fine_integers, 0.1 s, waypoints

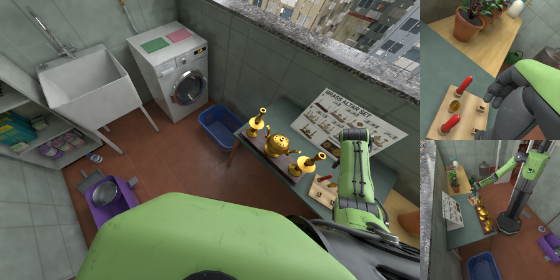R 405 -553 249, -2 -1 -100, -58 -81 2, 42, tips 15 18 124, 24 75 126, 7 75 125, -10 40 66. Base. Camera 114 11 888, 47 9 -88, 18 -98 0
40518,-55312,24865,29780,-9587,-330,4217,1480,1807,12423,2394,7548,12556,674,7501,12536,-1006,4037,6578,0,0,0

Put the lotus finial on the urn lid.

40194,-56829,24374,30553,-7216,-1545,4154,1495,1797,12422,2395,7601,12556,580,7435,12545,-1006,4053,6549,4,0,0
